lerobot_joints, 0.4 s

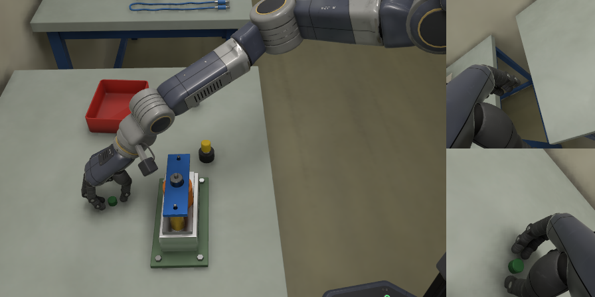R joints 37 70 -98 52 64 -36 22, 675 -258 15, 0 0 -100, 100 9 0, 30, tips 15 24 124, 24 69 126, 6 69 125, -10 40 58, -22 40 53. L joints 69 61 -48 123 59 -107 25, 413 302 276, 0 0 -100, -100 0 0, 96, tips 15 12 123, 21 -106 124, 4 -106 125, -13 -107 122, -28 -104 102. Torso joints 612. Base. Camera 540 358 760, -12 -69 -71, -98 18 -1
{"right_j1.pos": 36.7, "right_j2.pos": 69.9, "right_j3.pos": -97.7, "right_j4.pos": 52.5, "right_j5.pos": 64.0, "right_j6.pos": -36.3, "right_j7.pos": 22.3, "right_grip.pos": 32, "right_thumb_x.pos": 14.9, "right_thumb_y.pos": 23.6, "right_thumb_z.pos": 124.4, "right_index_x.pos": 23.9, "right_index_y.pos": 69.0, "right_index_z.pos": 125.9, "right_middle_x.pos": 6.1, "right_middle_y.pos": 69.0, "right_middle_z.pos": 125.3, "right_ring_x.pos": -9.9, "right_ring_y.pos": 40.4, "right_ring_z.pos": 58.3, "right_little_x.pos": -21.6, "right_little_y.pos": 39.9, "right_little_z.pos": 53.3, "left_j1.pos": 68.9, "left_j2.pos": 60.8, "left_j3.pos": -47.6, "left_j4.pos": 122.9, "left_j5.pos": 58.7, "left_j6.pos": -107.4, "left_j7.pos": 25.3, "left_grip.pos": 100, "left_thumb_x.pos": 15.0, "left_thumb_y.pos": 12.0, "left_thumb_z.pos": 123.1, "left_index_x.pos": 21.1, "left_index_y.pos": -105.7, "left_index_z.pos": 124.2, "left_middle_x.pos": 4.0, "left_middle_y.pos": -106.2, "left_middle_z.pos": 125.3, "left_ring_x.pos": -12.5, "left_ring_y.pos": -106.9, "left_ring_z.pos": 121.5, "left_little_x.pos": -28.2, "left_little_y.pos": -104.4, "left_little_z.pos": 102.2, "t1.pos": 612.1, "forward.pos": 0.0, "left.pos": 0.0, "turn_left.pos": 0.0}

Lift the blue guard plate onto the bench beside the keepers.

{"right_j1.pos": 37.6, "right_j2.pos": 71.4, "right_j3.pos": -97.8, "right_j4.pos": 54.8, "right_j5.pos": 64.0, "right_j6.pos": -37.7, "right_j7.pos": 23.5, "right_grip.pos": 47, "right_thumb_x.pos": 14.9, "right_thumb_y.pos": 14.0, "right_thumb_z.pos": 124.4, "right_index_x.pos": 24.0, "right_index_y.pos": 79.2, "right_index_z.pos": 125.3, "right_middle_x.pos": 6.1, "right_middle_y.pos": 79.5, "right_middle_z.pos": 125.3, "right_ring_x.pos": -9.9, "right_ring_y.pos": 39.9, "right_ring_z.pos": 63.3, "right_little_x.pos": -21.2, "right_little_y.pos": 38.7, "right_little_z.pos": 58.6, "left_j1.pos": 69.0, "left_j2.pos": 60.7, "left_j3.pos": -47.6, "left_j4.pos": 123.0, "left_j5.pos": 58.7, "left_j6.pos": -107.3, "left_j7.pos": 25.3, "left_grip.pos": 100, "left_thumb_x.pos": 15.0, "left_thumb_y.pos": 12.0, "left_thumb_z.pos": 123.1, "left_index_x.pos": 21.1, "left_index_y.pos": -105.7, "left_index_z.pos": 124.2, "left_middle_x.pos": 4.0, "left_middle_y.pos": -106.2, "left_middle_z.pos": 125.3, "left_ring_x.pos": -12.6, "left_ring_y.pos": -106.9, "left_ring_z.pos": 121.5, "left_little_x.pos": -28.2, "left_little_y.pos": -104.4, "left_little_z.pos": 102.2, "t1.pos": 612.7, "forward.pos": 0.2, "left.pos": 0.0, "turn_left.pos": 0.0}
